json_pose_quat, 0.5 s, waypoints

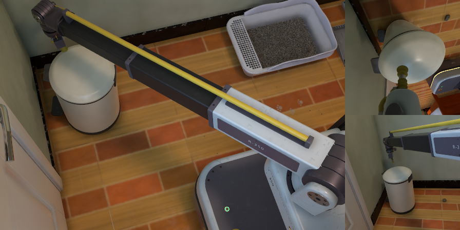R 628 -746 424, -13 20 -97, -99 -8 12, 40. Camera 567 130 1825, -16 -34 -92, -96 29 6
{"arm": {"position": [0.628, -0.746, 0.424], "rotation": [0.030, -0.725, 0.678, 0.119], "gripper": 0.040}}

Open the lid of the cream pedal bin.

{"arm": {"position": [0.631, -0.735, 0.378], "rotation": [0.030, -0.725, 0.677, 0.119]}}
